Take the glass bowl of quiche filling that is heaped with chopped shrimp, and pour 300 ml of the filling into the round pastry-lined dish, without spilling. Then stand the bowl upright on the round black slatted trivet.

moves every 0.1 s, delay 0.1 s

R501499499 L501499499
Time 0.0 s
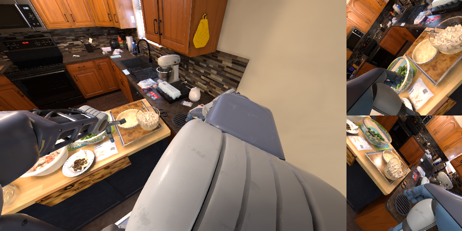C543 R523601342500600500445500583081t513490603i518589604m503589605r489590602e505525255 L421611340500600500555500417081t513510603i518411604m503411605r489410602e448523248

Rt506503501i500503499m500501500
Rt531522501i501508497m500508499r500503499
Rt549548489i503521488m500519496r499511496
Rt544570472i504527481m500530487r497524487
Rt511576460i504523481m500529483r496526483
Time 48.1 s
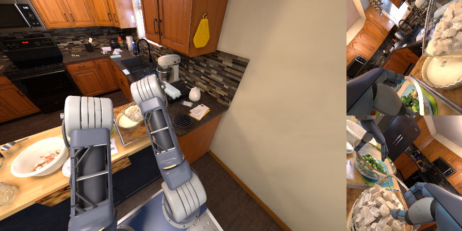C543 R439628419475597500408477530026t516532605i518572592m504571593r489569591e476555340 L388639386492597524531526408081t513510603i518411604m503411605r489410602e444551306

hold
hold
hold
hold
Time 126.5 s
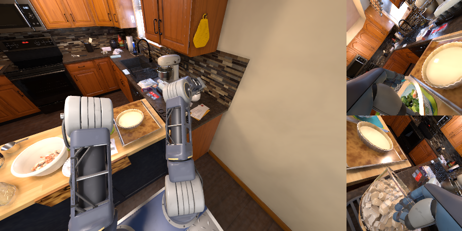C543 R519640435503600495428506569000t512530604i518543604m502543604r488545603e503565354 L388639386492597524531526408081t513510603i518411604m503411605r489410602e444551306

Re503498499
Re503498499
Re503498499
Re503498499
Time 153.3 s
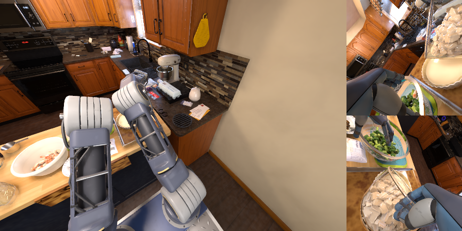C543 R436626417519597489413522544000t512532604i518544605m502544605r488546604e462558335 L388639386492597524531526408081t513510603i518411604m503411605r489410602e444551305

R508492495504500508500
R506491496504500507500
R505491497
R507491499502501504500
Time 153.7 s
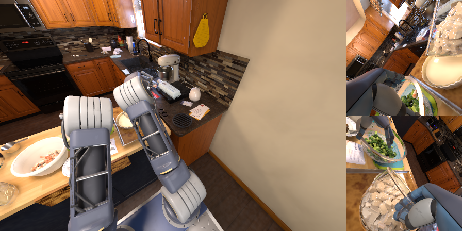C543 R439627415511599493411513544000t511531604i518544605m502544605r488546603e466553332 L388639386492597524531526408081t513510603i518411604m503411605r489410602e444551305

R512491502
R516490504502502503500
R519490504502502503500
R523489505502503503500
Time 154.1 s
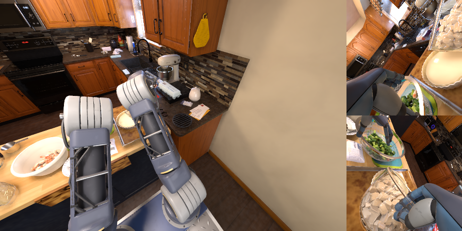C543 R444626416510599493412512546000t511531604i518544605m502544605r488546603e469552333 L388639386492597524531526408081t513510603i518411604m503411605r489410602e444551305

R526489506502503503500
R529490507502503503500
R532491507502503503500
R535491508502504504500
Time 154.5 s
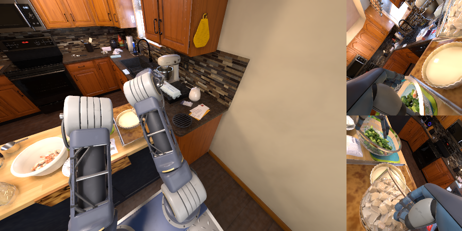C543 R456625419509599493414511550000t511531604i518544605m502544605r488546603e474550334 L388639386492597524531526408081t513510603i518411604m503411605r489410602e444551305

R536492508503504504500
R536493508503504503500e512501510
R536495508502504503500e511504511
R536498508502504503500e515504512
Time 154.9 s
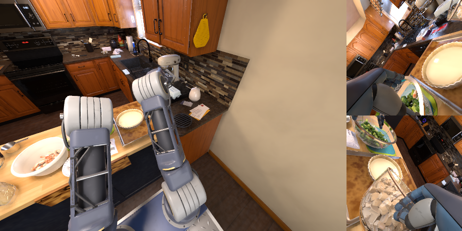C543 R472625423507600494417509555000t511531604i518544605m502544605r488546603e480550337 L388639386492597524531526408081t513510603i518411604m503411605r489410602e444551306

R537500509502504503500e518505512
R536502509503504502500e519505513
R536503508503504503500e519506512
R536503507503504503500e519506512
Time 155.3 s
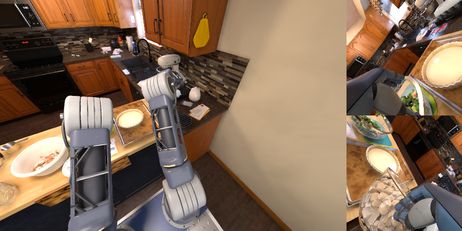C543 R488629427506600494420508560000t511531604i518544605m502544605r488546603e486553342 L388639386492597524531526408081t513510603i518411604m503411605r489410602e444551306

R535503508503504503500e520507512
R534503508503504503500e520508512
R533504507503504503500e520509512
R530503506e519509511
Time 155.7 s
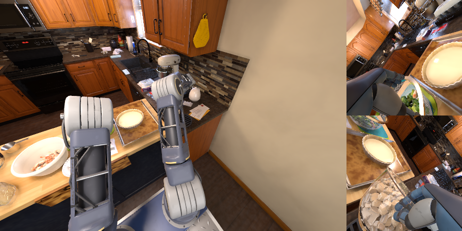C543 R503634431504600494424507565000t511531604i518543605m502544605r488546603e493557348 L388639386492597524531526408081t513510603i518411604m503411605r489410602e444551306

R527502506503503502500e518509510
R523501505503503502500e516507508
R519501504e514506506
R516499502503502503500e513505506
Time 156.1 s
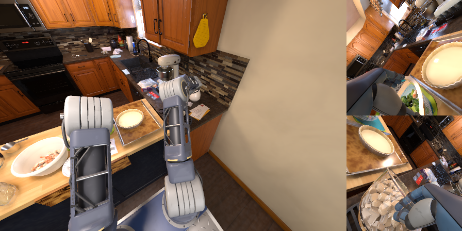C543 R515638434503600495427506568000t511531604i518544605m502543605r488545603e500562352 L388639386492597524531526408081t513510603i518411604m503411605r489410602e444551306

R512498502e511504504
R507494501e507501502
R502493499e504499500
Re503498499
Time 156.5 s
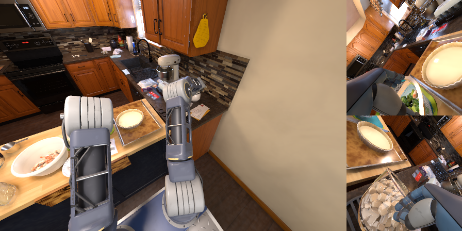C543 R519640435503600495428505569000t511531604i518544605m502543605r488545603e503565354 L388639386492597524531526408081t513510603i518411604m503411605r489410602e444551306

Re503498499
Re503498499
Re503498499
Re502497499
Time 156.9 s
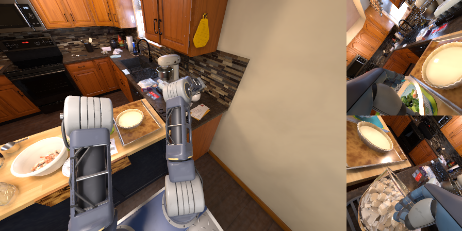C543 R519640435502600495427505569000t511531604i518543604m502543605r488545603e503565354 L388639386492597524531526408081t513510603i518411604m503411605r489410602e444551305

Re503498499
Re502497499
Re502497499
Re504498499
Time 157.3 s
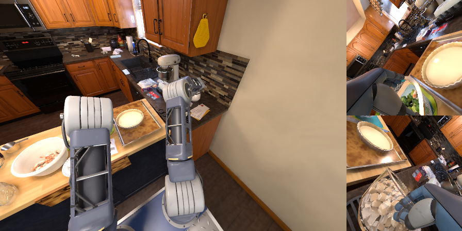C543 R519640435503600495427505569000t511531604i518543604m502543605r488545603e503565354 L388639386492597524531526408081t513510603i518411604m503411605r489410602e444551306

Re504498499
Re504498499
Re504498499
Re504498499
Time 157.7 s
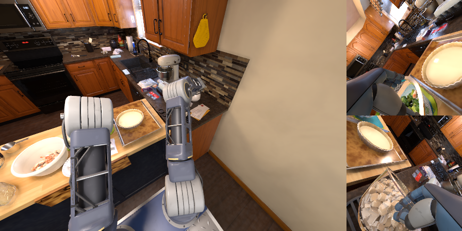C543 R519641435503600495427505569000t511531604i518543604m502543605r488545603e503565354 L388640386492597524531526408081t513510603i518411604m503411605r489410602e444551306

Re504498499
Re504498499
Re504498499
Re504498499
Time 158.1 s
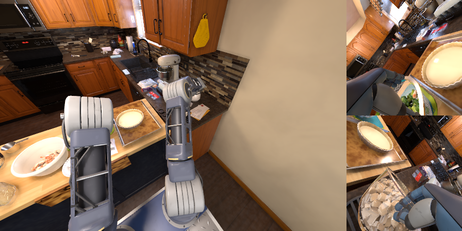C543 R519641435503600495427505569000t511531604i518543604m502543605r488545603e503565354 L388640386492597524531526408081t513510603i518411604m503411605r489410602e444551306

Re504498499
Re504498499
Re504498499
Re504498499
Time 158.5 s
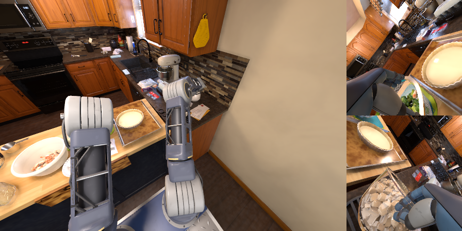C543 R519641435503600495427505569000t511531604i518543604m502543605r488545603e503565354 L388640386492597524531526408081t513510603i518411604m503411605r489410602e444551306

Re504498499
Re504498499
Re504498499
Re504498499
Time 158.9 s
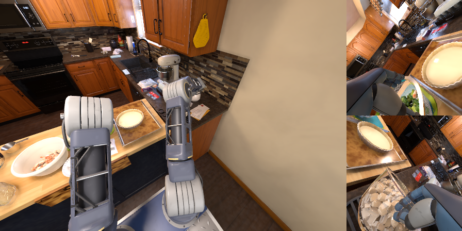C543 R519641435503600495427505569000t511531604i518543604m502543605r488545603e503565354 L388640386492597524531526408081t513510603i518411604m503411605r489410602e444551306

Re504498499
Re504498499
Re504498499
Re504498499
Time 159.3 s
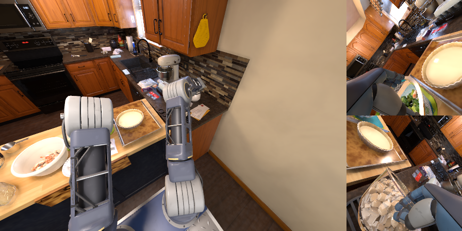C543 R519641435503600495427505569000t511531604i518543604m502543605r488545603e503565354 L388640386492597524531526408081t513510603i518411604m503411605r489410602e444551306

Re504498499
Re504498499
Re504498499
Re504498499
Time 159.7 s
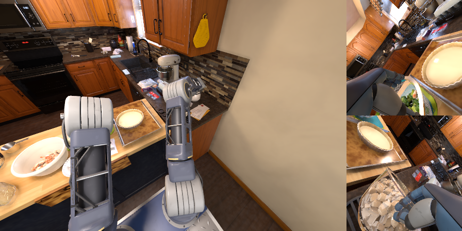C543 R519641435503600495427505569000t511531604i518543604m502543605r488545603e503565354 L388640386492597524531526408081t513510603i518411604m503411605r489410602e444551306

Re504498499
Re504498499
Re504498499
Re504498499
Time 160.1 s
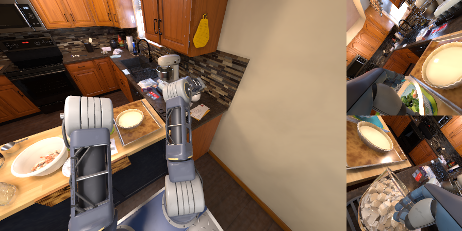C543 R519641435503600495427505569000t511531604i518543604m502543605r488545603e503565354 L388640386492597524531526408081t513510603i518411604m503411605r489410602e444551306

Re504498499
Re504498499
Re504498499
Re504498499
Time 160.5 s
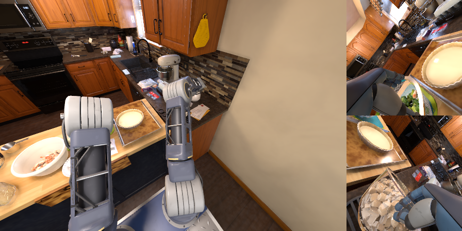C543 R519641435503600495427505569000t511531604i518543604m502543605r488545603e503565354 L388640386492597524531526408081t513510603i518411604m503411605r489410602e444551306

Re504498499
Re504498499
Re504498499
Re504498499
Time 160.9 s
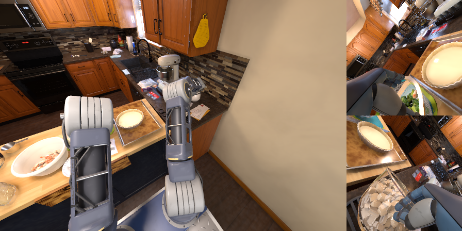C543 R519641435503600495427505569000t511530604i518543604m502543605r488545603e503565354 L388640386492597524531526408081t513510603i518411604m503411605r489410602e444551306

Re504498499
Re504498499
Re504498499
Re504498499
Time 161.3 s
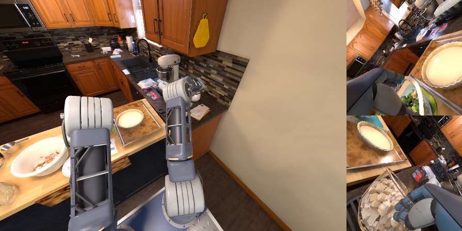C543 R519641435503600495427505569000t511530604i518543604m502543605r488545603e503565354 L388640386492597524531526408081t513510603i518411604m503411605r489410602e444551306

Re504498499
Re504498499
Re504498499
Re504498499
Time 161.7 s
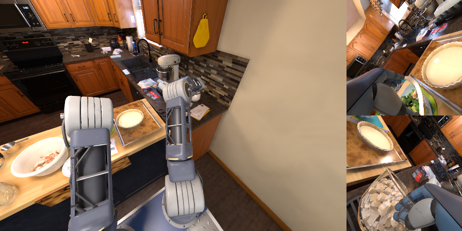C543 R519641435503600495427505569000t511530604i518543604m502543605r488545603e503565354 L388640386492597524531526408081t513510603i518411604m503411605r489410602e444551306

Re504498499
Re504498499
Re504498499
Re504498499
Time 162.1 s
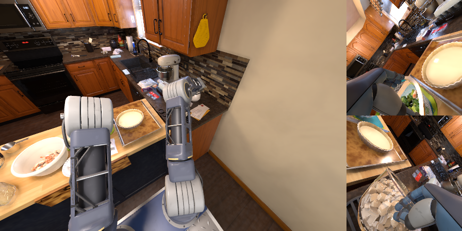C543 R519641435503600495427505569000t511530604i518543604m502543605r488545603e503565354 L388640386492597524531526408081t513510603i518411604m503411605r489410602e444551306

Re504498499
Re504498499
Re504498499
Re504498499
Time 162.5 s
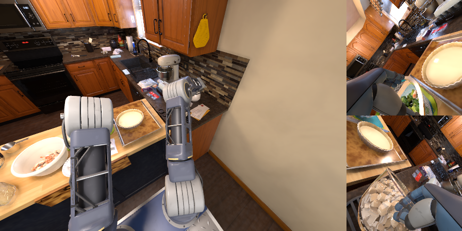C543 R519641435503600495427505569000t511530604i518543604m502543605r488545603e503565354 L388640386492597524531526408081t513510603i518411604m503411605r489410602e444551306

Re504498499
Re504498499
Re504498499
Re504498499
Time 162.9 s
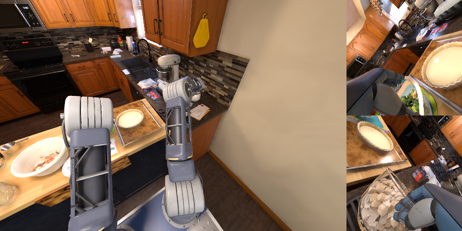C543 R519641435503600495427505569000t511530604i518543604m502543605r488545603e503565354 L388640386492597524531526408081t513510603i518411604m503411605r489410602e444551306

Re504498499
Re504498499
Re504498499
Re504498499
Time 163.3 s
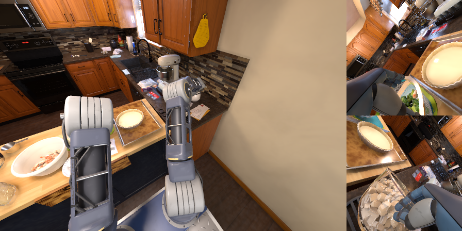C543 R519641435503600495427505569000t511530604i518543604m502543605r488545603e503565354 L388640386492597524531526408081t513510603i518411604m503411605r489410602e444551306

Re504498499
Re504498499
Re504498499
Re504498499
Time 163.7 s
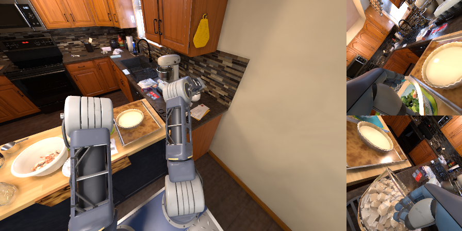C543 R519641435503600495427505569000t511530604i518543604m502543605r488545603e503565354 L388640386492597524531526408081t513510603i518411604m503411605r489410602e444551306

Re504498499
Re504498499
R498494500e503499501
R496497502e503501502
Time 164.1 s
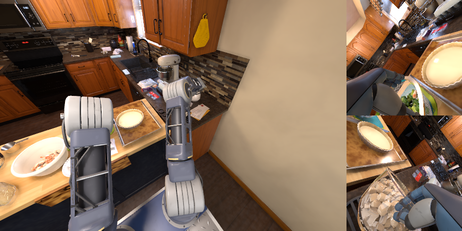C543 R519641435503600495427505569000t511530604i518543604m502543605r488545603e503565354 L388640386492597524531526408081t513510603i518411604m503411605r489410602e444551306

R496499502e503502503
R498498501e503501502
R501496499504501503500e504498500
R503495496505501504500e507495499
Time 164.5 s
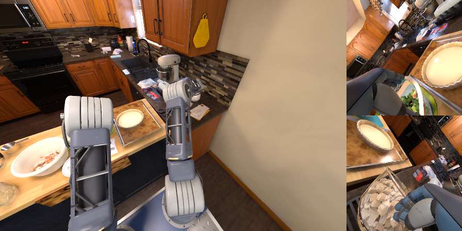C543 R518643436502600495427505569000t511530604i518543604m502543605r488546603e503566355 L388640386492597524531526408081t513510603i518411604m503411605r489410602e444551306

R505495493506500505500e509492496
R507495491507500506500e511491495
R509496490507500507500e515492495
R511498488508500507500e517492496
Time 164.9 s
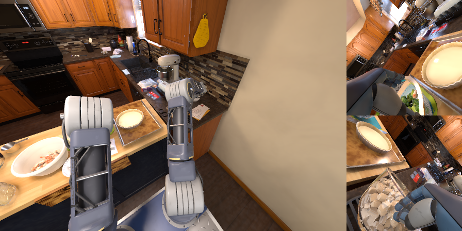C543 R520644433497600501428497569000t511530604i518543604m502543605r488545603e505564354 L388640386492597524531526408081t513510603i518411604m503411605r489410602e444551306

R512499487508500508500e518494496
R511500487508501508500e518495497
R511501488508501508500e518497497
R511502488508500508500e519499498
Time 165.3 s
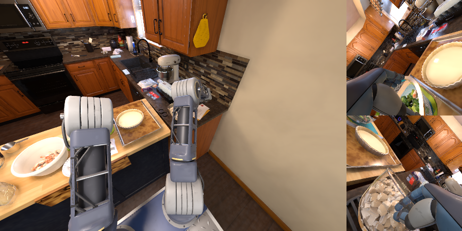C543 R525646429488599510429484568000t511531604i518543604m502543605r488545603e511562352 L388639386492597524531526408081t513510603i518411604m503411605r489410602e444551306

R511503488508500508500e519501498
R510504488508500507500e518502499
R510504489507500507500e518504500
R509505489507500507500e517505501
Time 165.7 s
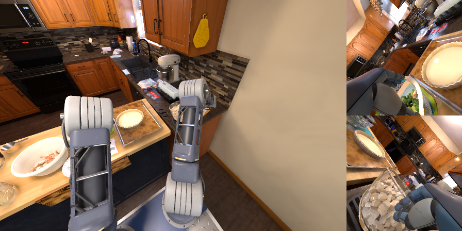C543 R529649425479596520431471566000t511531604i518543604m502543605r488545603e518562351 L388639386492597524531526408081t513510603i518411604m503411605r489410602e444551306

R508505490506500507500e516506501
R507507491506500506500e515507501
R507507492506500506500e514507501
R506506493505500505500e513506500
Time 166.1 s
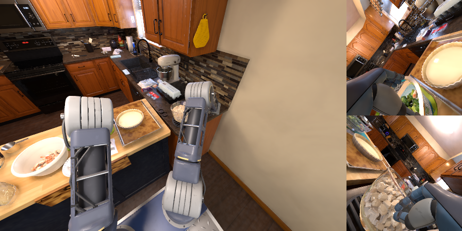C543 R532653422471592527433461563000t511531604i518542604m502543604r488545603e525564351 L388640386492597524531526408081t513510603i518411604m503411605r489410602e444551306

R505505494505500505500e511506500
R504504494505500505500e510506500
R503503495504500504500e508506501
R502503496503500504500e507505501
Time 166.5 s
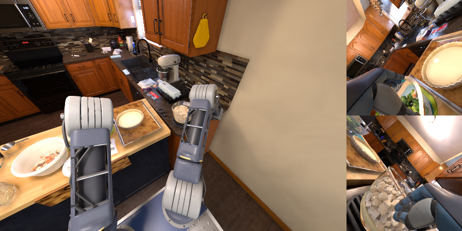C543 R534656420466588533436453560000t511531604i518542604m502543604r488545603e530567352 L388640386492597524531526408081t513510603i518411604m503411605r489410602e444551306

R501502497503500503500e505504500
R501500497502500502500
hold
R500498498501500501500
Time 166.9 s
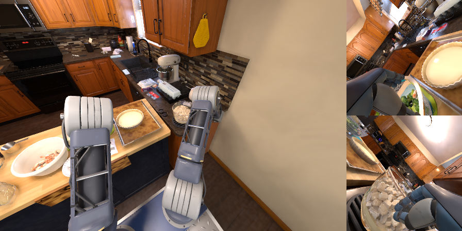C543 R535657419463586535437449559000t511531604i518542604m502543604r488545603e532569352 L388639386492597524531526408081t513510603i518411604m503411605r489410602e444551306

hold
hold
hold
R500501499498500499500t504525488i498487494m502494497r501495498 L502497497
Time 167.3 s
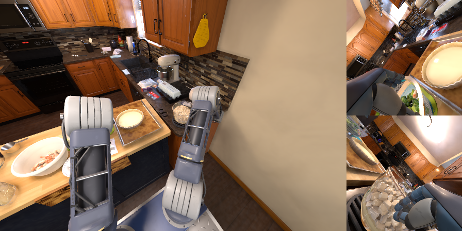C543 R535657419463586535437449559000t511531604i518542604m502543604r488545603e533569352 L388639386492597524531526408081t513510603i518411604m503411605r489410602e444551306

Rt501508497i499496498m501498499r500499499 L504495494
Rt500498500i500501500m500501500r500501500 L505493491
Rt500496500i499503500m499503500r500503500 L507491488
R500500498t500495500i500506500m499507500r500506500 L510487484
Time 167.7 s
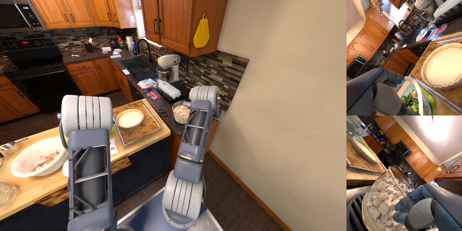C543 R535657419464587533437451560003t511529604i518544605m503545605r488546603e532569352 L390637384492597524531526408081t513510603i518411604m503411605r489410602e445549304

R500499498t501483500i500521500m499520500r499520500 L512485481
R501494498t501481500i499521500m500521500r500520499 L515484479
R502489497t501487500i499517500m501516500r501515499 L516483477
R503483495 L517482476e512481476
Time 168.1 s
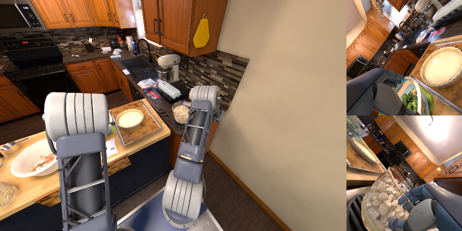C543 R535656419464587534437450560037t512513604i518563605m502563605r488565603e532569352 L395631376492597524531526408081t513510603i518411604m503411605r489410602e448542297

R504478494 L517483475
R505472494500500499500r501501500 L517484474
R507468493499500498500t500500501 L517485474
R509465490497500497500 L517487476
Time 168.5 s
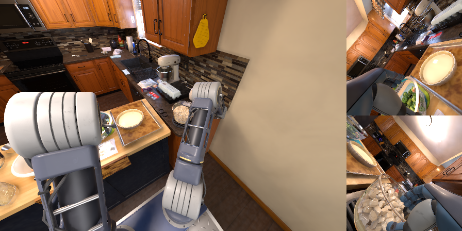C543 R537647417465587534437451560044t512511604i518567605m503567605r489568602e531563348 L402625365492597525531526408081t513510603i518411604m503411605r489410602e452534285

R512464487495500495500 L516489476
R515466484494500494500 L515490478
R517469482494500494500 L514491480
R518475481495500495500 L511493484
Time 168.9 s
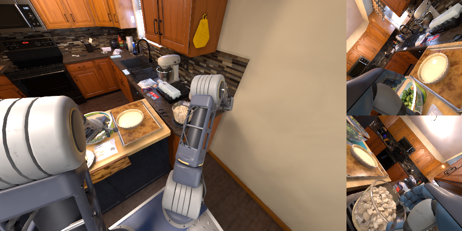C543 R543632411471592527433461563044t512511605i518567605m503567605r490568602e528553341 L409620356492597525531526408081t513510603i518411604m503411605r489410602e454528272

R518481481496500496500 L509494487
R515488484496500497500 L507496490
R510492488497500497500 L504497493
R506495494 L502498496
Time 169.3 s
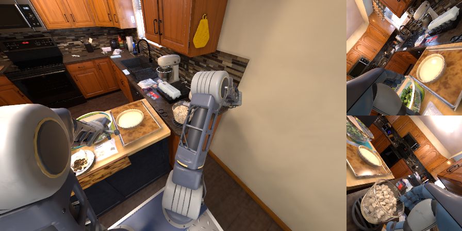C543 R550626404477595521431469566044t512511605i518567605m503567605r490568602e528547336 L413618351492597524531526408081t513510603i518411604m503411605r489410602e453526264

hold
hold
R500499498
hold
